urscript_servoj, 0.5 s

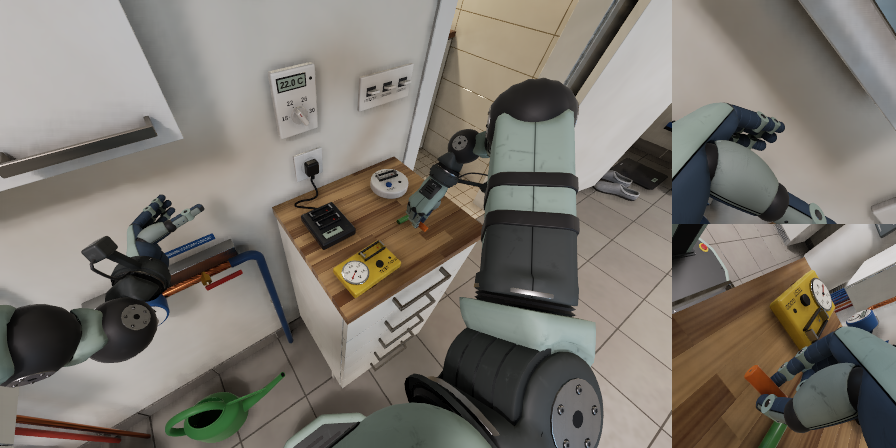R joints 130 37 -43 76 -70 -56 -97, 391 -463 45, 8 -6 -100, -10 99 -6, 2, tips 13 29 104, 14 51 105, 5 37 57, -9 34 51. L joints 138 19 35 131 -1 63 68, 525 2 242, 52 -85 7, -83 -49 26, 81, tips 13 10 103, 18 -89 104, 3 -89 105, -11 -90 102. Torso joints 704. Camera 120 -45 564, 55 -35 -76, -54 -84 0
servoj([2.2676, 0.6423, -0.7545, 1.3347, -1.2138, -0.9720, -1.6946]) # right
rq_move(247) # right
set_thumb([0.013, 0.029, 0.104]) # right
set_index([0.014, 0.051, 0.105]) # right
set_middle([0.005, 0.037, 0.057]) # right
set_ring([-0.009, 0.034, 0.051]) # right
servoj([2.4082, 0.3309, 0.6180, 2.2810, -0.0154, 1.1021, 1.1848]) # left
rq_move(0) # left
set_thumb([0.013, 0.010, 0.103]) # left
set_index([0.018, -0.089, 0.104]) # left
set_middle([0.003, -0.089, 0.105]) # left
set_ring([-0.011, -0.090, 0.102]) # left
set_torso([0.704])

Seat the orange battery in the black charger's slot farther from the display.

servoj([2.4673, 0.4056, -0.8705, 1.8683, -1.0783, -0.2716, -1.7043]) # right
rq_move(255) # right
set_thumb([0.014, 0.040, 0.101]) # right
set_index([0.015, 0.040, 0.101]) # right
set_middle([0.006, 0.038, 0.053]) # right
set_ring([-0.009, 0.035, 0.048]) # right
servoj([2.4061, 0.3293, 0.6217, 2.2784, -0.0082, 1.1010, 1.1892]) # left
